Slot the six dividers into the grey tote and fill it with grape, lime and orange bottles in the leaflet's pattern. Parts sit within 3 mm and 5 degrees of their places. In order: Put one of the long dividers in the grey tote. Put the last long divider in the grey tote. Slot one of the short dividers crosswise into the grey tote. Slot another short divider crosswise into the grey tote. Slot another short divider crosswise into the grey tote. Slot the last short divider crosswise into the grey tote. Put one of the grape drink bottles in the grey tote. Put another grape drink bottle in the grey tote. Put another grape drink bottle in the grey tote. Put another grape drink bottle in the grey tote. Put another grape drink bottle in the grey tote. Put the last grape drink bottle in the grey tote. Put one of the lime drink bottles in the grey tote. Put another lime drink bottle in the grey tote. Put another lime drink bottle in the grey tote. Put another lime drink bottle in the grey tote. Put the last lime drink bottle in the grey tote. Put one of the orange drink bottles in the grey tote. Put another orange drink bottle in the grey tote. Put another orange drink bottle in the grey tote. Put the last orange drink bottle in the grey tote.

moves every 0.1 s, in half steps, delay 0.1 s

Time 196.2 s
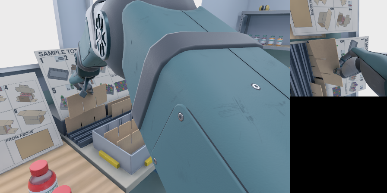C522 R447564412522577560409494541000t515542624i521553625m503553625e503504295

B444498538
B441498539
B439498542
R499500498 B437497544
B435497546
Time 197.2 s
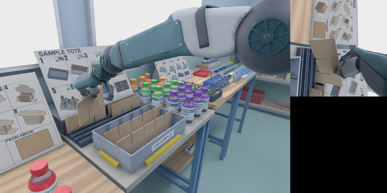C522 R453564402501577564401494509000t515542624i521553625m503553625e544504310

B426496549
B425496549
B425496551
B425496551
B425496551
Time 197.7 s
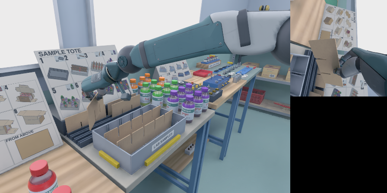C522 R458564397488577563401494489000t515542624i521553625m503553625e566504325

R498500500 B425496551
B424496551
B425496551
B426496551
B427496549
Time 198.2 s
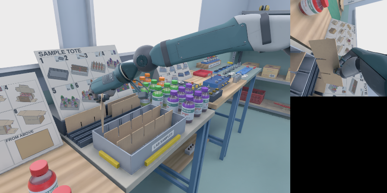C522 R464564394475577559405494469000t515542624i521553625m503553625e584504344

B428496548
B430496548
B431496547
B433497544
B435497542
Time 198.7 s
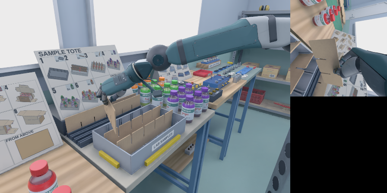C522 R470564391464577553413494451000t515542624i521553625m503553625e598504365

R500500500 B436497542
B438497541
Rt503528486i499479489 B441498539
B444498537
B446498535
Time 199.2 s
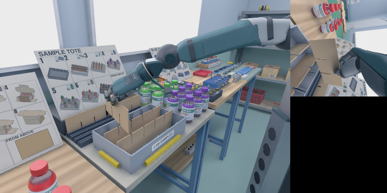C522 R476563391456577547422493438000t515542624i520553625m503553625e606504386

B449498533
B452498531
R500500500 B456499528
B458499525
B462499524
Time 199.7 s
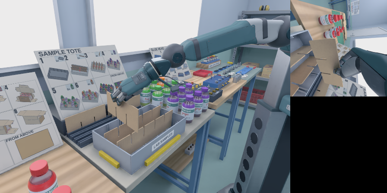C522 R481564390450577541431494428000t515542624i520553625m503553625e610504404

B465499523
B469499519
B472500517
R500500503 B476500514
B480500513
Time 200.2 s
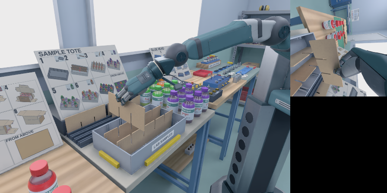C522 R484564392447577536438494422000t515542624i520553625m503553625e612504418

B484500511
B487500509
B491500507
hold
hold
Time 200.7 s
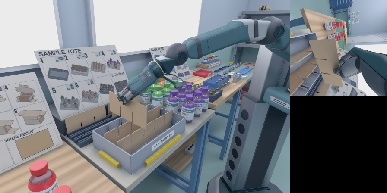C522 R485564393446577534440494420000t515542624i520553625m503553625e612504422

hold
R500500497 B500500500
R500502493
R497506482500498500500
R495510476501496502500
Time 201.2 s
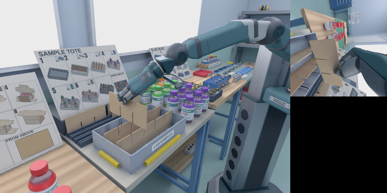C522 R485564393446577534440493420000t515542624i520553625m503553625e611504422

R496514474501496502500
R495514476
R497514485500498500500
R498516494
R500512497t502528486
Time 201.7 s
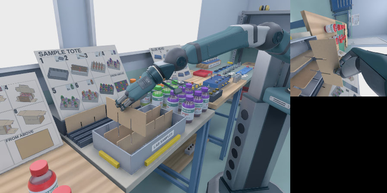C522 R483567387444576533443494418000t515542624i520553625m503553625e610509419

R502508499
hold
hold
hold
R500502500
R500506500
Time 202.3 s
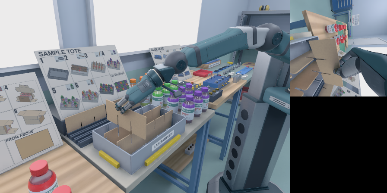C522 R484569386444576533443494418000t514542624i520553625m503553625e610509419

R500508500
R500510500
R500510500
R500510500
R502508499
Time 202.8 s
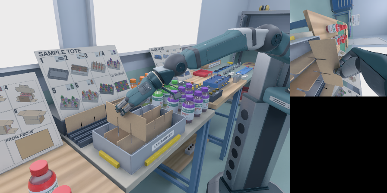C522 R483572386444576533443494418000t514542624i520553625m503553625e609510419

R502508499
R500508500
R500510500
R500506500
hold
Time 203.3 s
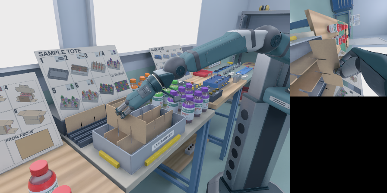C522 R483574386444576533443494418000t514542624i520553625m503553625e609511419

R502500499
hold
R500500500
R500502500
R500506500
R500508500
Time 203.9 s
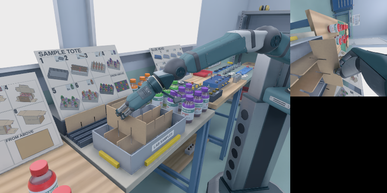C522 R484575386444576533443494418000t514542624i520553625m503553625e609511419

R501508502
R501508502
R500508500
R500508500
R501508502
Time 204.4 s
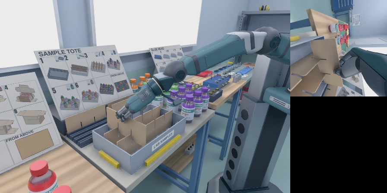C522 R484577386444576533443493418000t514542624i520553625m503553625e608512418

R501508502
hold
hold
hold
R502502499
R500506500
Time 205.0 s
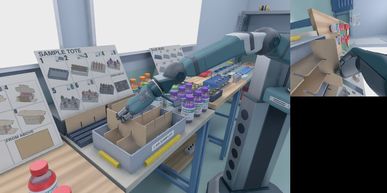C522 R484578386444576533443493418000t514542624i520553625m503553625e608513419

R500510500
R500510500
R502510499
R502510499
R500510500
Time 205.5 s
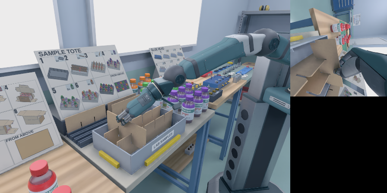C522 R484581386444576533443494418000t514542624i520553625m503553625e608514418

R501510502
R501510502
R500510500
R500510500
R500510500
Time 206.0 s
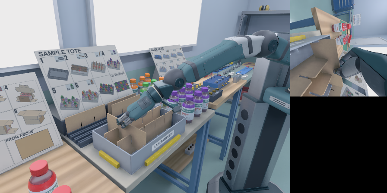C522 R484584386444576533443494418000t514542624i520553625m503553625e607515418

R500510500
R500510500
R500510500
R500510500
R500510500
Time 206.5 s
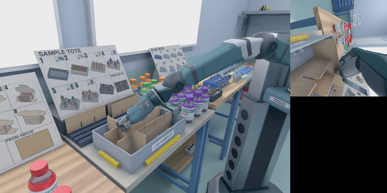C522 R484587387444576533443494418000t514542624i520553625m503553625e607516418

R502510499
R502510499
R500512500
R500512500
R500510500
